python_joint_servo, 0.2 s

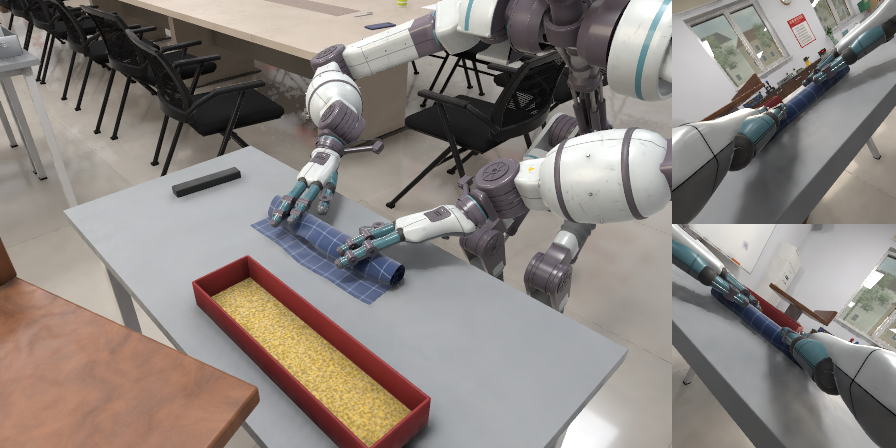R joints 78 60 -58 123 23 -46 51, 736 -170 748, 36 15 -92, 85 34 39, 36, tips 73 128 92, 38 180 116, 6 189 126. L joints -49 133 58 124 6 -50 99, 726 69 747, 36 -15 -92, -86 34 -39, 35, tips 72 -128 92, 37 -178 119, 7 -189 126. Torso joints 281. Base. Camera 1303 581 1363, -54 -64 -55, -76 65 -2
right.servo_j([1.356, 1.045, -1.004, 2.145, 0.408, -0.798, 0.887])
right.gripper.move(0.036)
right.move_thumb(0.073, 0.128, 0.092)
right.move_index(0.038, 0.180, 0.116)
right.move_middle(0.006, 0.189, 0.126)
left.servo_j([-0.850, 2.313, 1.017, 2.169, 0.108, -0.873, 1.721])
left.gripper.move(0.035)
left.move_thumb(0.072, -0.128, 0.092)
left.move_index(0.037, -0.178, 0.119)
left.move_middle(0.007, -0.189, 0.126)
torso.move(0.281)
base.move(0.000, 0.000, 0.000)

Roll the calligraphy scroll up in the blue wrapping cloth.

right.servo_j([1.366, 1.030, -1.012, 2.117, 0.427, -0.799, 0.867])
right.gripper.move(0.034)
right.move_thumb(0.072, 0.128, 0.092)
right.move_index(0.037, 0.174, 0.124)
left.servo_j([-0.849, 2.325, 1.013, 2.144, 0.122, -0.856, 1.713])
left.gripper.move(0.033)
left.move_index(0.038, -0.174, 0.122)
